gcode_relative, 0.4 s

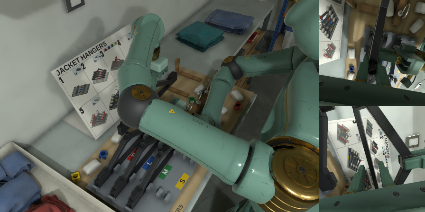R 528 21 162, 100 0 0, 0 0 100, 30. L 536 20 237, 0 0 -100, -100 1 0, 15. Base. Camera 132 580 807, 40 -60 -69, -84 -54 -1

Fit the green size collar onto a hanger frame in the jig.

T1 G91 G1 X-35.1 Y-6.4 Z0.3 A-0.6 B1.1 C1.0 S30.1
T2 G91 G1 X0.0 Y0.0 Z0.0 A0.0 B0.0 C0.0 S0.7
